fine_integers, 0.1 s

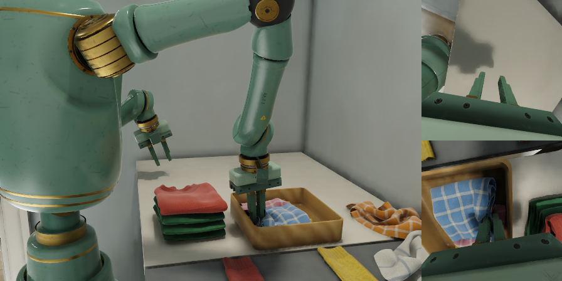R 352 -370 837, 10 -1 -100, -94 31 -9, 8. L 360 92 862, 35 -2 -94, 89 -30 34, 30. Base. Camera -233 -977 1222, 58 78 -24, 81 -59 1
35181,-36987,83723,-17959,24875,-978,825,35972,9218,86219,23287,17069,4110,3040,0,0,0

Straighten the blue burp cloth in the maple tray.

34755,-36732,83837,-18151,25277,-116,796,35997,9252,86204,23286,17070,4103,3040,13,13,-2
